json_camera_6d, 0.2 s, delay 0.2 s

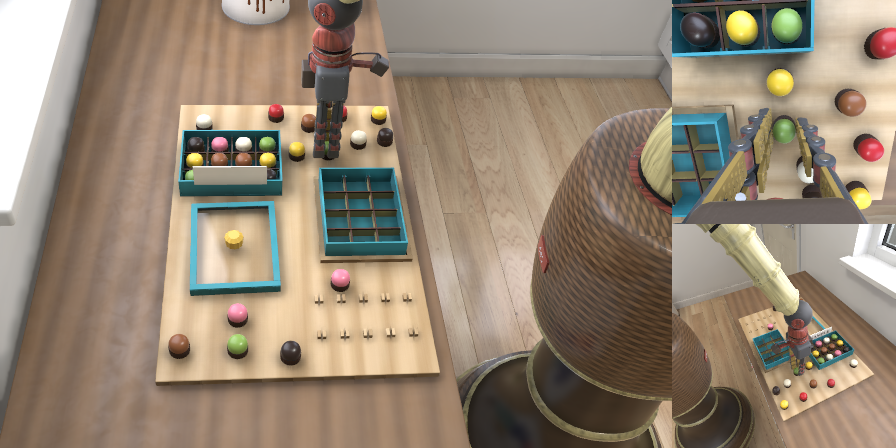R -19 -148 1345, -6 67 74, -8 -74 67, 27. Base. Camera 1722, 7 -67 -74
{"arm": {"position": [-0.019, -0.148, 1.345], "rotation": [-0.994, 0.019, -0.105, -0.084, -0.738, 0.669], "gripper": 0.027}, "base": [0.000, 0.000, 0.000]}

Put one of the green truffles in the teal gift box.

{"arm": {"position": [-0.005, -0.149, 1.308], "rotation": [-0.994, 0.014, -0.108, -0.086, -0.718, 0.691], "gripper": 0.025}, "base": [0.000, 0.000, 0.000]}
